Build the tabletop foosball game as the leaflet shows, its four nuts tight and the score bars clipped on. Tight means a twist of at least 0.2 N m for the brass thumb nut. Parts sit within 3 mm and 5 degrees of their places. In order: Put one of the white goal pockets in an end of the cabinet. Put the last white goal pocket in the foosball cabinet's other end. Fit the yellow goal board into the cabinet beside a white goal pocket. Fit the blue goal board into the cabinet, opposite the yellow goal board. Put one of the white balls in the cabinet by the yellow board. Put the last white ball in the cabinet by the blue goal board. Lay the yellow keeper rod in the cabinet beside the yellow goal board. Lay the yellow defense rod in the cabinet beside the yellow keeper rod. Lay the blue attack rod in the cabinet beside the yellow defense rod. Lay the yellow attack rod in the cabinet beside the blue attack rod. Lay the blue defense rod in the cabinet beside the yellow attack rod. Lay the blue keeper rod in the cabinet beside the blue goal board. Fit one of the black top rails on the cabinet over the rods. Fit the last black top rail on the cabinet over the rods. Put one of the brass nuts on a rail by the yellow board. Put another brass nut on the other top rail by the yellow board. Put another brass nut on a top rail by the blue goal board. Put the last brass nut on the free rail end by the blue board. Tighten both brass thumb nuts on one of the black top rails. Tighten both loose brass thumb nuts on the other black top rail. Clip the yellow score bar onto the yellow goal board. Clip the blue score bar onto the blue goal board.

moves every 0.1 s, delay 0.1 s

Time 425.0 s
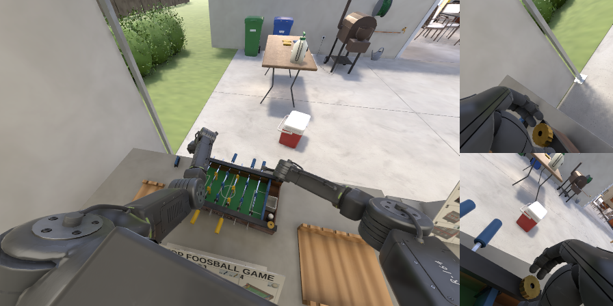C548 R560662354501600499544500590038t512513604i520564605m505565605r492534551l482533546e585588274 L455661393500600500587500451037t513486604i520436606m505436606r492466551l482467547e467609305

R500498498500441501500r500501503l500500503 L500498498500492500500r500500502l500500502
R500498498500446501500r500500502 L500498499500493500500
R502498500501452501500 L500499499500493500500r500500502
R502497502502458501500r500500501 L499501498500493500500r500500502l500500501
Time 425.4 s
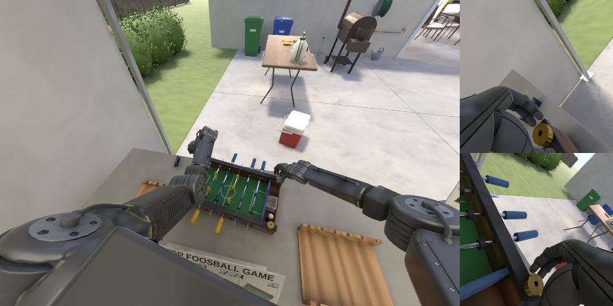C548 R560663353501600498480502598039t512514605i520565605m505565605r492534554l482533550e593581272 L455661393500600500591500459038t513486604i520436606m505436606r492466554l482468549e467607307

R501497503502460501500r500500501 L499501498500493500500
R500498501501457501500 L500501498500493500500
R499500499501453501500 L500501498500493500500
R498500497501463502500
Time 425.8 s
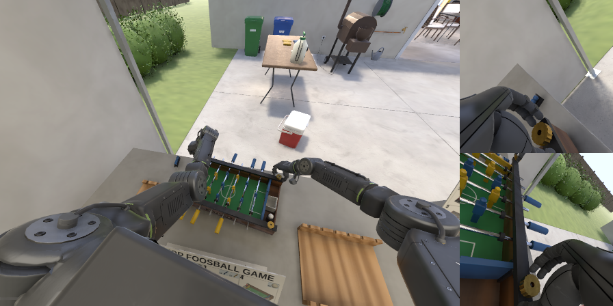C548 R561662355502600499438502578039t512514605i520565605m505565605r492534555l482533550e591583273 L455662393500600500594500466038t513486604i520436606m505436606r492466555l482468550e468605309

R497500497501477502500 L499499499500497500500
L499499498
hold
hold
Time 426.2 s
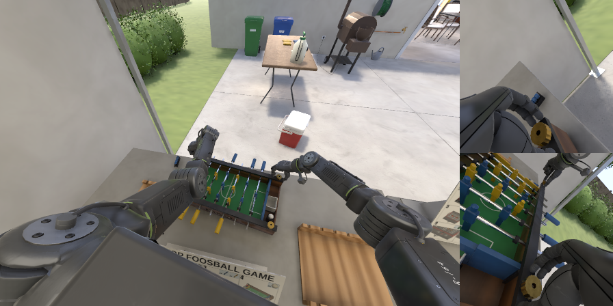C548 R560663354500600500419500559039t512514605i520565605m505565605r492534555l482533550e584588275 L455662393500600500595500470038t513486604i520436606m505436606r492466555l482468550e468604310

hold
R500499498500502500500t500506500i500495500m500495500 L500499498500501500500t500495500i500506500m500506500
R500499499500503500500 L500499499500503500500
R500499499500504500500t500506500i500495500m500495500 L500499499500504500500t500495500i500506500m500506500
R499498499500504500500t500505500i500495500m500495500 L501499498500505500500t500496500i500506500m500506500
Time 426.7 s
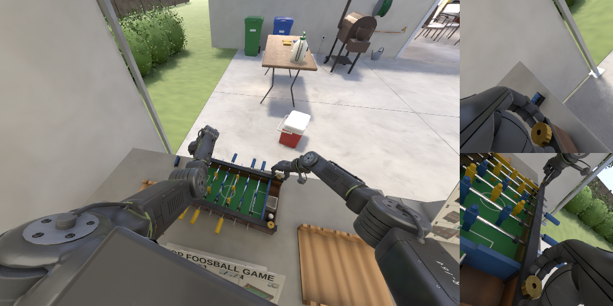C548 R560663354500600500420500560031t512517605i520561605m505562605r492534555l482533550e584588275 L455662393500600500595500469031t513483604i520440606m505440606r492466555l482468550e468604310

R499498498500505500500t500505500i500496500m500495500 L501499498500504500500t500496500i500506500m500506500
R500498498501505500500t500505500i500495500m500495500 L501499498500505500500t500496500i500506500m500504500
R500498498501506500500t500500499i500495500m500495500 L501498498500506500500t500496500i500501499m500500499
R500499498500509500500i500495500m500495500 L501498498500507500500t500496500
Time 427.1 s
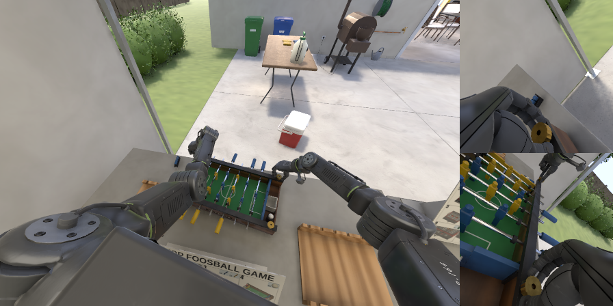C548 R560663354500600500423500564022t512521605i520556605m505556605r492534555l482533550e585588274 L455662393500600499593500464022t513479604i520445606m505444606r492466555l482468550e468605309

R500499498500519499500t501506499i500499500m500499500 L501499498501508500500t500498500i499505499m500504499
R501499498500531499500t501513498i499498499m500498499r500500499l500500499 L500499498501508500500t500494498i499509498m500508497r500500499l500499499
R500499497500539500500t502518496i499496498m500496497r500500497l501500498e517480499 L500499498500508500500t500488497i498511498m500511497r500500497l501500498
R499499496500541501500t502517495i498493497m500494497e512484500 L500499498500509500500t501486495i498510497
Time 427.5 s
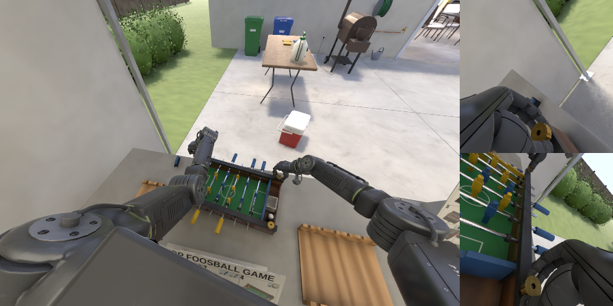C548 R561663354501600500436501577019t512522605i520555606m505554606r492534555l482533550e590586272 L455662393500600500590500456019t513477605i520446606m505445606r492466555l482467550e467608306

R498499497500543502500i498491497m500493497l501500498 L501499498500509500500t500486496m500509497l501500498
R498499497501549501500t504515496r500500498l501500498 L501499498500510500500r500500498l500500498
R498499498501557500500r500500498 L501499498500510500500r500500498l500500498
R499499498502564500500r500500498l500500498 L501499498500510500500r500500498l500500498
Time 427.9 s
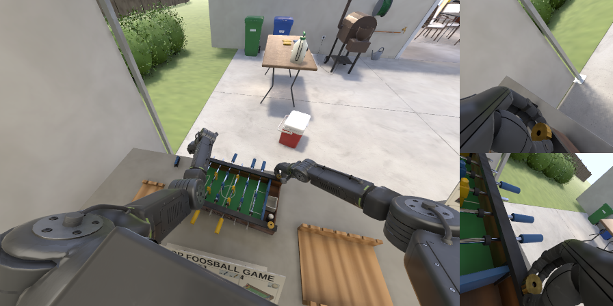C548 R561663354501600498478502598017t510525604i520555605m505555605r492534552l483533547e593582272 L455662392500600500585500448018t514477604i520447606m505446606r492466552l483467547e466610304

R500499499502568500500e468523507 L500499498501510500500
R500499498502569499500t506514496m500492497r500500498l500500498e458516516 L500499498500511500500r500500498l500500498
R500499499501569499500 L500499498500511499500
R501499499500569499500 L501499498500511500500
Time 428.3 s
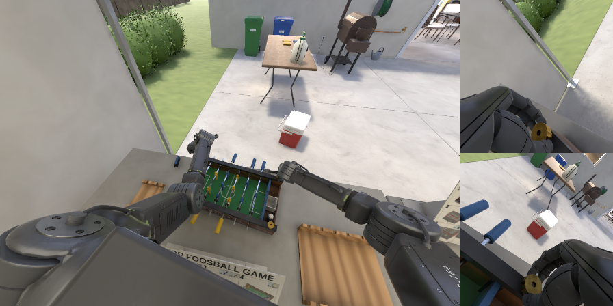C548 R561663354499600499548501588017t511525604i520555605m505554605r492534550l482533545e586589273 L455662393499600500579500438018t514476604i520447606m505446606r492467550l482467545e465612302

R500499499500565499500m500494498r500501498l500501499 L501499499500510500500t499487496r500499499l500499499
R500499497499548499500 L501499499500507500500
Rt506518495i500494499
hold
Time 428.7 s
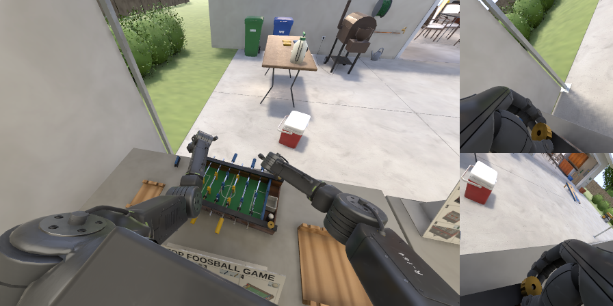C548 R561663355499600500593500536018t510523605i519553605m505552605r492534548l482534544e567592280 L455662393499600500571500430018t514477604i520447606m505446606r492466548l482466544e464614300

Lt498486496r499499499l500499499
R500500498500502500500
R500500498
Rt507517495i498493498r499501499l500501499
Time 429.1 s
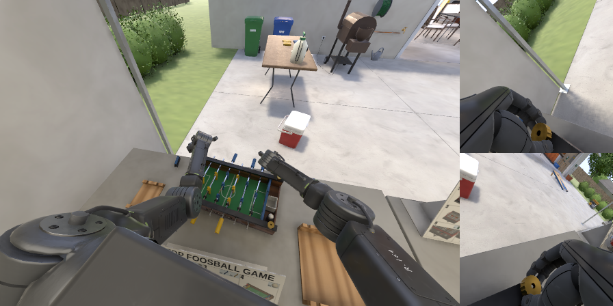C548 R561663354500600500596500527017t510523605i520553605m505553605r492535548l482534543e563592281 L455662393500600500570500429018t513477604i520447605m505446606r491465548l482465543e464614300

hold
R501499498500500500500
hold
hold
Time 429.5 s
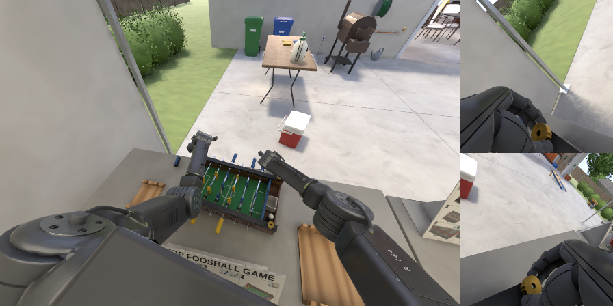C548 R561663354501600501596499526017t511523605i519554605m505553605r491535547l482535543e563592281 L455662393500600500570500429018t513477604i520447605m505446606r491465547l482465543e464614300

hold
R500499499499498501500t505511498i500496499m500497499 L500499498500498500500t499492498i500505499m500505498r500499500
R500499499499495501500t501502500i500499500m500499500 L500498497500495500500t500499500i500501500m500501500r500499500
R500498498499488501500t500499500i500501500m500501500 L500497498500488500500t500501500i500499500m500499500r500501500
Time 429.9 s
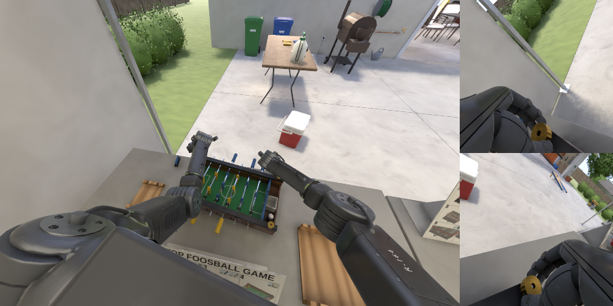C548 R561663354501600501596499528018t511523605i520554606m505553605r491535547l482535543e564592281 L455662393500600500571500430018t513477604i520447606m505445606r491465547l482465543e464614300

R500498498499480500500t500499500i500502500m500502500 L500497498500482500500t500501500i499499500m500499500r500501500
R500498498499465500500t501499500i500502500m500502500 L501496499500482500500t500502500i499498500m500499500
R500498497499451500500t501498500i500503500m500502500e549496484 L501496498500485500500t500502500i499498500m500498500
R500498497499441501500t501494499i500507499m500507499r500500501l500499502 L501497498500489500500t500507500i500491499m500492499r500500502l500500501
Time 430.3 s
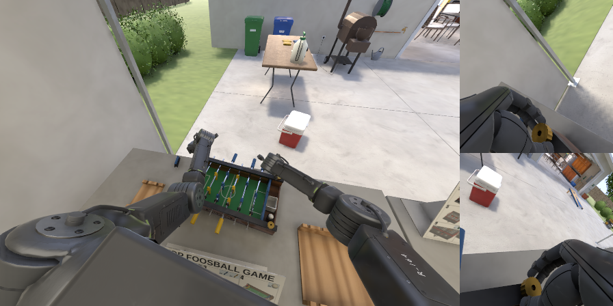C548 R561662355501600500586499552023t511520605i520556606m505556606r491535547l482535543e571592278 L455662392500600500582500443023t513479605i520444606m505443606r491465547l482465543e466612302

R501498496499437501500t501492499i500508499m500509499r500499503 L501498498500491500500t500508500i500491499m500492499r500501503l500501502
R501499497499436501500t501495500i500506500m500507500r500499506l501498505e542485485 L501499499500491500500t499505500i500493500l500502505
R500500498499436501500t501498500l500500503 L500499499500491500500i500498500r500501505
R500500498500439501500l500500502 L499499499500492500500
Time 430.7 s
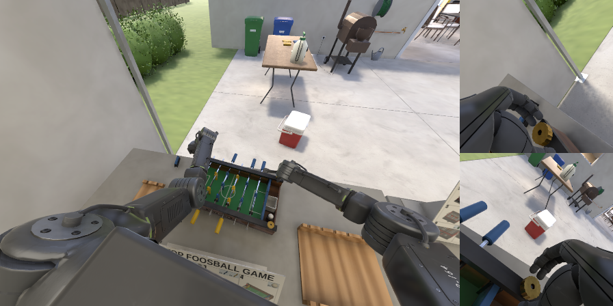C548 R560662354501600499532500595038t512514605i520564605m505564605r491534551l482533546e587589272 L455661393500600499588500452038t513486605i520435605m506435605r492466550l482467546e467609305

R500499498500443501500r500500502l500500501 L499499499501493500500
R501498499501449501500l500500501 L500500499500493500500r500500502l501500501
R502497501501455501500r500500502l500500501 L500500499500493500500l501500501
R502497502502457501500l501500501 L500500499500492500500l501500501
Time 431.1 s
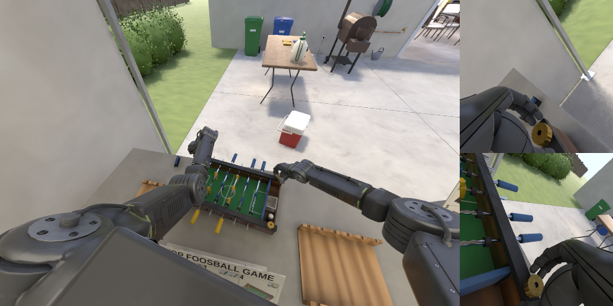C548 R560663354501600498470502595038t513514604i520564605m505564605r491534554l481533548e593583272 L455662393500600500592500460038t512486605i520436605m506435605r492467554l482467548e467607307

R500498502501454501500l501500501 L500500499500492500500l500500501
R499500500501452502500 L500501498500493500500l500500501
R498500498501463502500l500500501 L500500498500495500500
R497500497501478502500
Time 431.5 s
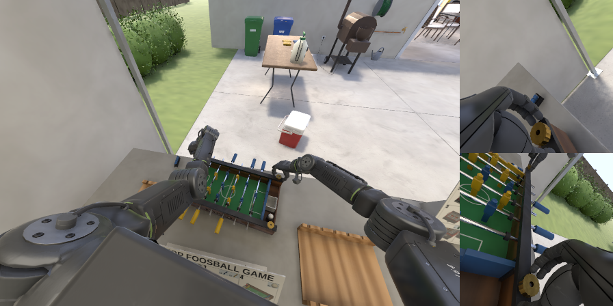C548 R561663355502600499428502569038t513514604i520564605m505564605r491534555l482533549e587587273 L455662393500600500595500468038t512486605i520436605m506435605r492467555l482467550e468604310

hold
R499499498
hold
hold
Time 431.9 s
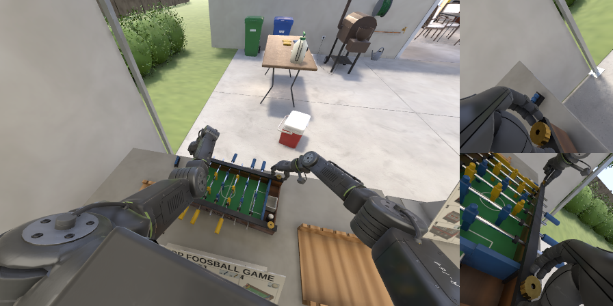C548 R560663355500600500419500559038t513514604i520564605m505564605r491534555l482533549e582589275 L455662393500600500595500469038t512486605i520436605m506435605r492467555l482467550e468603310

hold
R500498498500501500500t500505500i500495500m500495500 L499499498500501500500t500495500i500505500m500505500
R500498498500503500500 L498499498500503500500
R500498497500504500500t500505500i500495500m500495500 L499499498500504500500t500495500i500505500m500505500
R500498497500504500500t500504500i500495500m500495500 L499499497500504500500t500495500i500505500m500505500
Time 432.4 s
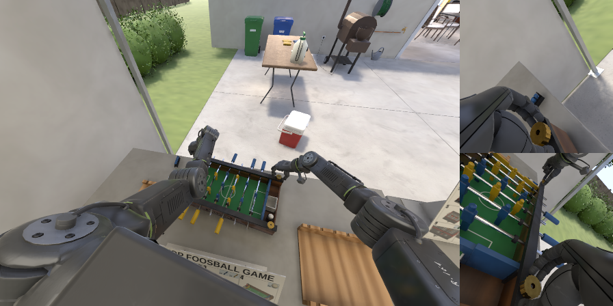C548 R560663355500600500421500561030t513518604i520560605m505560605r491534555l482533549e583589275 L455662393500600499595500468030t512482605i520440605m505439605r492467555l482467550e468604310

R499498497501504500500t500504500i500495500m500495500 L500499497500504500500t500496500i500505500m500505500
R499499498501504500500t500504500i500494500m500495500 L500499498500505500500t500495500i500505500m500505500
R500499498500506500500t500499500i500494500m500495500 L500498499501506500500t500495500i500505500m500505500
R500498498500509500500t500499500i500494500m500495500 L500498499501507500500t500500499i500501500m500505500
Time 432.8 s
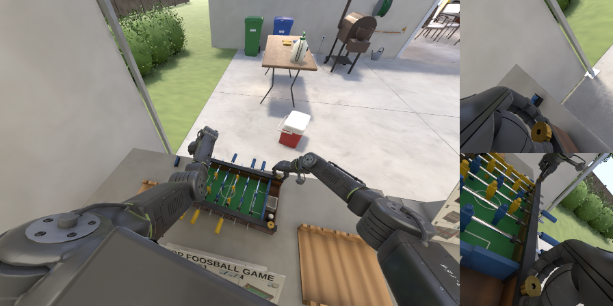C548 R560663355500600500423500564022t512520605i520554606m505555605r491534555l482533549e585589274 L455662393500600499593500463021t512478605i520444606m505444606r492467555l482467550e467605309

R500498498500520500500t500504499i500498499m500499499e515490496 L500499498501508500500t501496499i500503499m500502499
R501499498500531499500t501510498i499496498m500497498r500500499 L500499498500508500500t501489497i499505498m500503498r500499499l500500499
R502499497500539500500t502516496i499494497m500495497r500500498l501500498 L500499498500508500500t501487497m500503498r500500497l501500498
R501499496500540501500t502516496i499492497m500493497e512477504 L500498499500508500500
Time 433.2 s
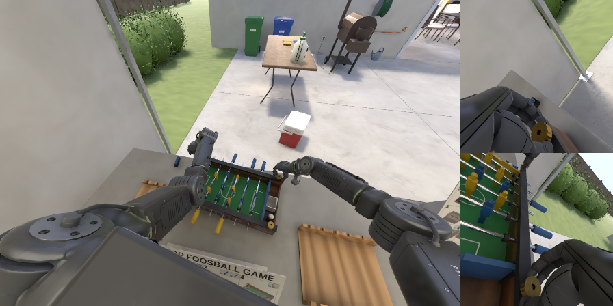C548 R561663355502600499441501581020t512521604i520553605m505554605r491534555l482533549e589586272 L455662392500600500589500455019t513477604i520445605m505446605r492466554l482467549e467608306

R499499496501539502500t501514496r500500498e507490501 L500498499500508500500i499507498m500505498r500500498l501499498
R499500496500545501500m499492497r500500498l500500498 L500498499500509500500r500500498l501500498
R499500497501554500500r500500498 L500498499500510500500t500487496r500500498l500500498
R500499498501562500500t503512497m499490496r500500498l500500498 L501498499501510500500t500486496i499507498m499505498r500500498l500500498
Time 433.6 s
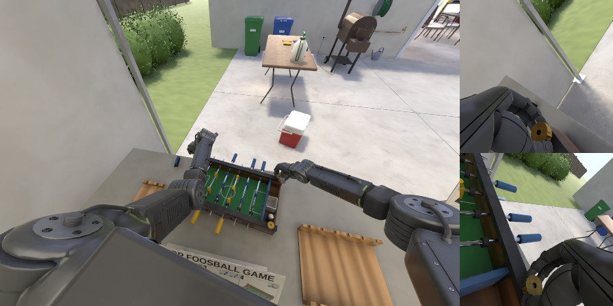C548 R560663354500600498483502598018t511524604i521553605m505555605r491534552l482533547e593581272 L455662392500600499585499447019t513477604i520446605m506446605r492466552l483467547e466610304

R500499498502566499500e472524505 L500498498501511500500t501485496i499508498m499506498r500500498l500500498
R500499498502568499500t503511497i498491497r500500498l501501498 L500499498501511500500r500500498
R500499497501568499500e452512520 L500498499500511500500r500499498l500499498
R500499497500568499500 L500499499500510500500
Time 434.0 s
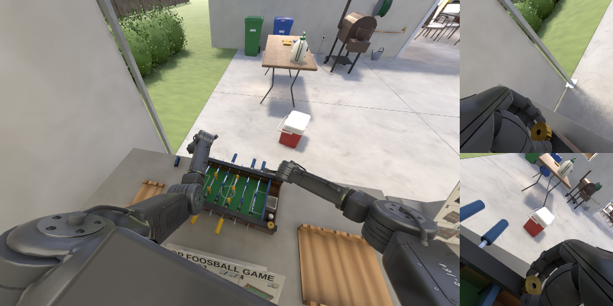C548 R560663354500600500552501585018t513523604i521553605m505554605r492534550l482534545e586588273 L455663392500600500578500437018t512476604i520445605m505446605r492467549l482467544e465612301

R500498496500567499500t501513497m500492497r500501498l500500498 L500498499500510500500
R500498495499553499500 L500498499500508500500
R499499495499533499500 Lr500499499l500499499
R499499495
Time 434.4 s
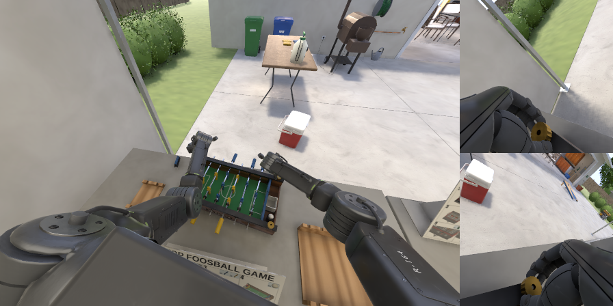C548 R561663354500600501594500534018t512522604i520552605m505553605r492535548l482534543e569591279 L455662392500600500571500429018t512477605i520446605m504447605r492466548l482466543e464614300

L501498498
Rt502514496i498492498r500501499l500501500
hold
Rt501509498i499495499m500495498 Lt501490497i499505498m500504498r500499500
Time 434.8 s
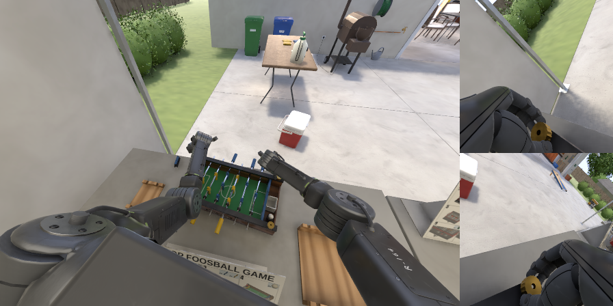C548 R561663354500600500596499527018t513523604i520553605m505554605r492535548l482534543e563591281 L455662392500600499570500429018t512477605i520446605m504447605r492465547l482465542e464614299

R500498496499498501500t500502500i500498500m500499500r500499500l500499500 L501498498500498500500t500498500i500501500m500501500r500499500
R501498496499494501500t500499500i500500499m500501500r500499501e510497500 L501498499500494500500t500501500i500499500m500499500r500501500
R501497496499486501500t500498500i500501499m500501500e520497497 L500498499500486500500t500502500i500499500m500499500r500501500
R501496497500476500500t499498500i500501499m500501499e530496494 L500498498500481500500t500502500i500498500m500498500
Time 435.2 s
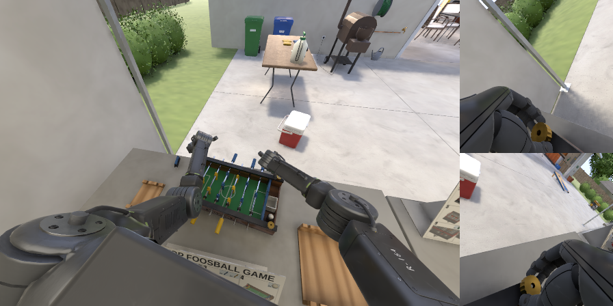C548 R561662354500600500595500530021t513522605i521555606m505555606r492535548l482534543e565591281 L455662392500600499573500431021t512479605i520444606m504445605r492465547l482465542e464614300

R500497497500461500500t499497500i500502500m500502500e542495488 L500497498501482500500t500502500i500497500m500497500
R500498498500448500500t499494500i500507500m500507500r500500502l501500501 L500497498500486501500t501506500i500493500m500493500r500500502l500501501
R500499498500440500500t500494500i499509500m500508500r500500503l501499503 L500497499500490501500t501507500i500492500m500492500r500501503l500501502
R500499498499436501500i499507500r500499503l501499505e547487482 L500498498500491500500t501505500i500494500l500502505
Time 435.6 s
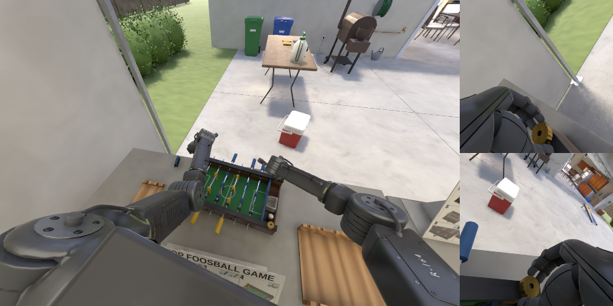C548 R561662354501600500574499568030t512517605i521560605m505560605r492535549l482534543e577589278 L455662393500600500584500446030t512483605i520440605m504441605r492465548l482466543e466611303

R500499498499435501500r500498503 L500499498500491500500m501496500r500501505l500500504
R500499498500436501500r500498503e530480492 L500499498500491500500l500500503
R500499498500441501500r500500502l500500501 L500499498500492500500
R500499499501447501500r500500502l500500502 L500498499500493500500r499500503l501501503
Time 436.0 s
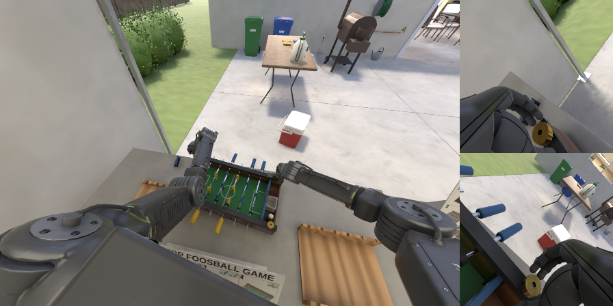C548 R560662354501600499511501599038t513514605i520565605m505564605r492533553l482533548e590585273 L454662393500600499589500455038t513486605i520435605m505435605r492467553l482466547e467608306

R501498501501454501500 L499499498500493500500
R501497503501459501500r500500501 L499500499500493500500l500500501
R501497504502461501500r500501501l500500501 L499501498500493500500l500500501
R501498502501457501500 L500501499500493500500
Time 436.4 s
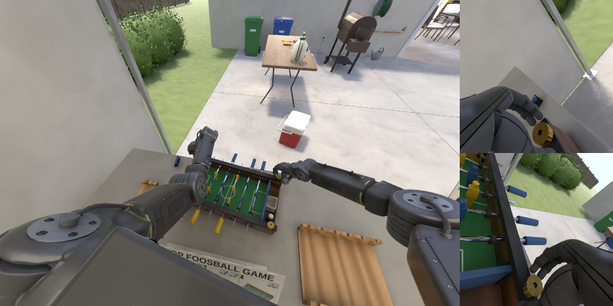C548 R560662354502600498459502591038t513514605i520565605m505564605r492533554l482533549e592578274 L454662393500600500593500462039t513486605i520435605m505435605r491467556l482467550e467606308

R500500499501452501500 L500501498500493500500
R499500497501460502500
L499499498500497500500
R498500497501489501500
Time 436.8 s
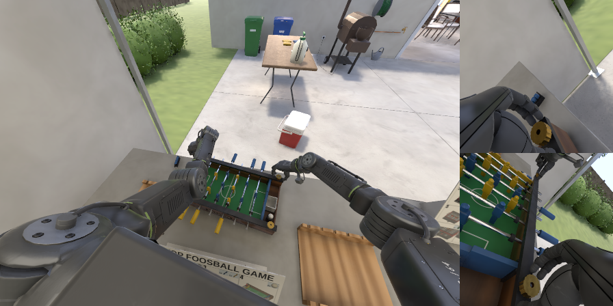C548 R561663355501600499423501563038t513514605i520565605m505564605r492534555l482533550e586587274 L454663392500600500595500469039t513486605i520435605m505435605r491467556l482467550e467604310

hold
L500498498
hold
hold
R500499499500502500500t500505500i500496500m501496500 L500498499500501500500t500495500i500505500m500505500
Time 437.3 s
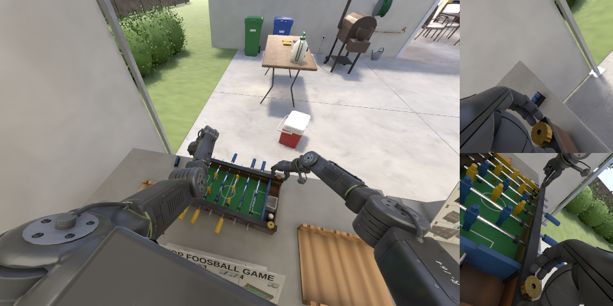C548 R560663354500600500419500559038t513514605i520565605m505564605r492534555l482533550e583588275 L454662392500600499595500470039t513486605i520435605m505435605r491467556l482467550e468603310

R500499499500503500500i500495500m501495500 L500498499500503500500
R500499499500504500500t500505500i500495500 L501498499500504500500t500494500i500506500m500505500
R500499498500504500500t500505500i500495500m500495500 L501498499500505500500t500495500i500506500m500505500
R500498498500505500500t500505500i500495500m500495500 L501498499501504500500t500495500i500506500m500505500
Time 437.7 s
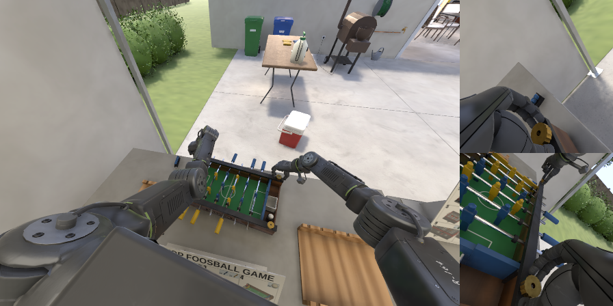C548 R560663355500600500421500561028t513519605i520560605m506559605r492534555l482533550e583588275 L455662393500600499594500467028t513481605i520441606m505440605r491467556l482467550e468604310

R499498498500505500500t500505500i500495500m500495500 L500499498501505500500t500495500i500506500m500505500
R500498498501506500500t500501500i500495500m500495500 L500499498501506500500t500495500i500506500m500505500
R500499497500509500500i500499500m500495500 L500499498500507500500t500499499i500501499m500501499
R500499497500519500500t500506498i500499499m500499499 L500499498500508500500t500493498i499503499m500503499r500500499l500500499
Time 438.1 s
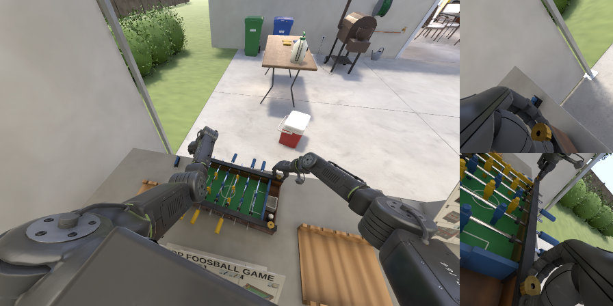C548 R560663355500600500425500566021t513521605i520555606m506555606r492534555l482533550e585588274 L455662393500600500592500461020t513478605i520446606m505445606r491467556l482467550e467606308

R500499497500531499500t501512497i499496499m499497498r500500498l500500498 L500499498500508500500t500487496i499505498m500505498r500500497l501500498
R500499497500538500500t502517495i499493498m499494497 L500498498500508500500t500484495i499508498m500507497
R499498496501540501500i499492498r500500497l501500498e512476504 L500499498500508500500l501500498
R498498496501539501500t503514496i499491497m500493497l501501498 L500499498500509500500m499507497r500500497l501500498
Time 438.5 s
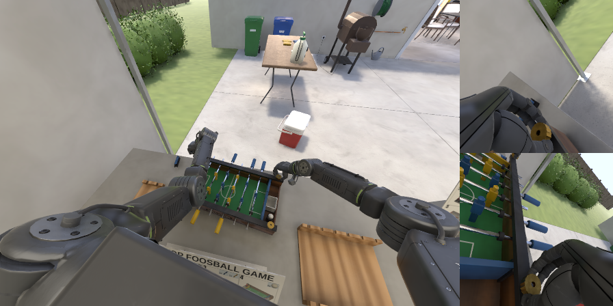C548 R561663354502600499450502587018t512524604i520555605m505554605r492534553l482533548e591583273 L455662393500600500588500453018t514476604i520446605m506445605r491467554l482467548e467608306

R497498496500545501500r500500498 L500499499500509500500
R498498497501554501500r500500498l500500498 L500499498500510500500l500500498
R499498498501563500500t505513496r500500498l500500498 L500498498501510500500r500500498l500500498
R500497499502567500500e473524506 L500498498501510500500
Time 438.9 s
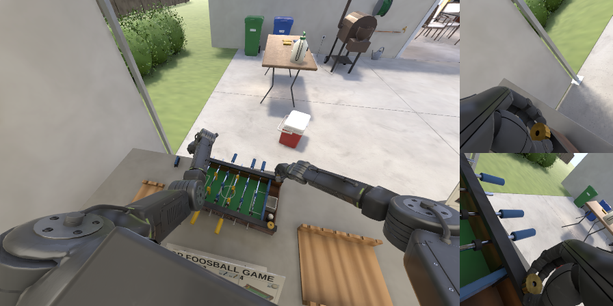C548 R560663353500600498499502600017t510526604i521556605m505555605r492534551l483533546e592582272 L455662392500600499583500444017t513476604i520447605m505445605r492467551l482467546e466610303

R500498499502569499500t506512497i498490497r500500498l500500498 L500499498500510500500i499508497r500499498l500499498
R500498499501569499500 L499498499500511500500
R499498498501569499500e440512522 L499499499500511500500
R500499498500568499500t505515495i498492498m500495498r499501499l500501499 L500498498500511500500t499486496m500508497r500499498l500499499
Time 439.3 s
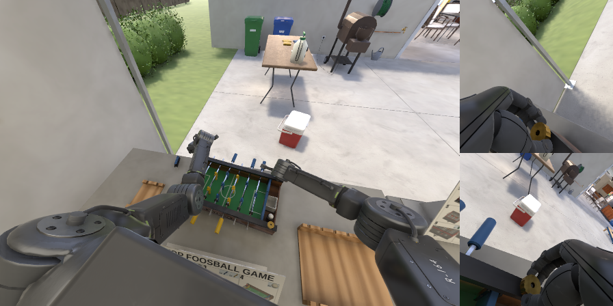C548 R561663354499600500568501573017t512523605i520554605m505552604r492534549l482533544e583589275 L455662393500600500576500435017t514476604i520447605m505445605r492466549l482466544e465612301

R499499497500552499500 L500498498500508500500
R499499497499532499500
hold
Rt506516496i499493498r500501499l500501499
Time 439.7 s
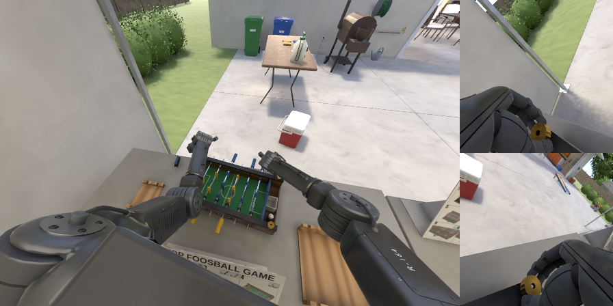C548 R561663354500600500596500528017t511523604i519554605m505553604r491535548l482534543e566591281 L455662393500600500570500429017t514476604i521447605m505445605r492465547l482465543e465614300

hold
hold
R500499498500500500500
hold
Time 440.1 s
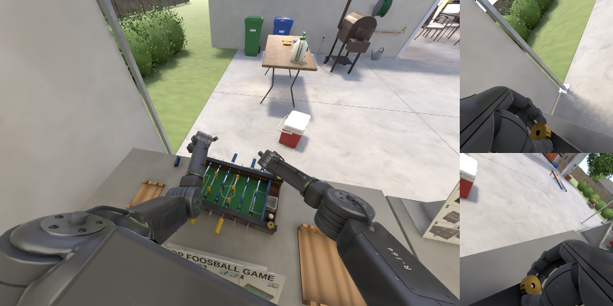C548 R561663354501600500596499526017t511523604i520554605m505553604r491535547l482535543e563591281 L455662393500600500570500429017t514476604i521447605m505445605r492465547l482465543e464614300

hold
hold
R500498498499498501500t505511497i499495498m500497499r500501500 L500498498500498500500t499490497i499506498m500505498r500499500
R500497498499495501500t501503500i500498500m500499500r500501500 L500498498500495500500t500497500i500502500m500502500
R500497498499488501500t500499500i500501500m500501500r500499500 L500497498500488500500t500501500i500499500m500499500r500501500
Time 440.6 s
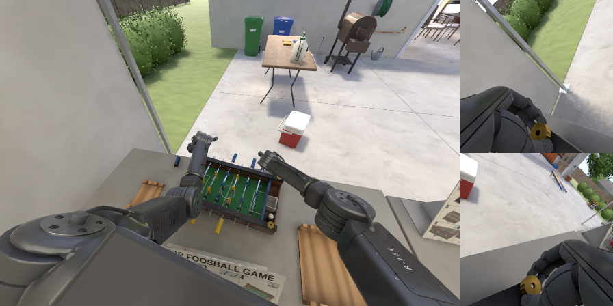C548 R561663354501600501596499527018t511523604i519554605m505553604r491536547l482535543e564591281 L455662393500600500570500429017t514476604i521447605m505445605r492465547l482465543e464614300

R500497498499480500500t500499500i500501500m500501500r500499500 L500497498500482500500t500501500i500499500m500499500r500501500
R500497498499465500500t500498500i500502500m500502500 L500497498500481500500t500502500i500498500m500498500
R500498498499451501500t500498500i500502500m500502500e549494485 L500497498500485500500t500502500i500498500m500498500
R500498498500441501500t500494500i500506500m500506500r500500501l500500501 L501497499501489500500t500506500i500493500m500494500r500500501l500500501
